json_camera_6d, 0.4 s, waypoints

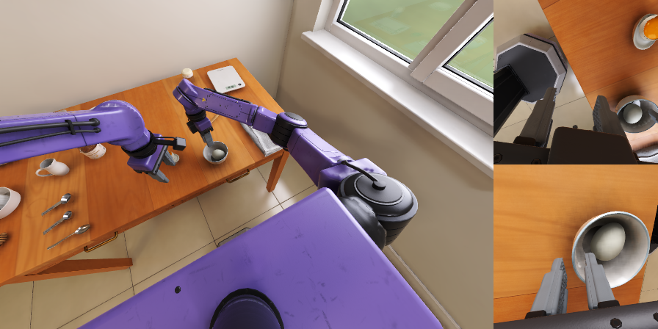R -162 -98 693, 12 61 79, 61 58 -54, 24. L -244 19 499, 0 48 88, 13 -87 48, 47. Camera 1390, 0 -48 -88
{"right": {"position": [-0.162, -0.098, 0.693], "rotation": [0.785, -0.543, 0.298, 0.607, 0.581, -0.542], "gripper": 0.024}, "left": {"position": [-0.244, 0.019, 0.499], "rotation": [-0.992, -0.111, 0.061, 0.127, -0.870, 0.477], "gripper": 0.047}}

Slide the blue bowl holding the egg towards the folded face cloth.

{"right": {"position": [-0.160, -0.085, 0.710], "rotation": [0.786, -0.542, 0.299, 0.607, 0.582, -0.541], "gripper": 0.000}, "left": {"position": [-0.244, 0.019, 0.499], "rotation": [-0.993, -0.105, 0.053, 0.118, -0.874, 0.472], "gripper": 0.047}}
